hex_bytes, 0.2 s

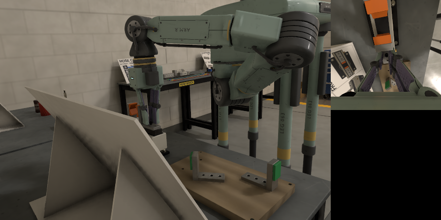R -59 185 664, 0 100 0, 85 0 52, 14. Base. Camera 315, -2 24 97, 100 7 0

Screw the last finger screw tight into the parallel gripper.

8008008008008056E4E21800800800
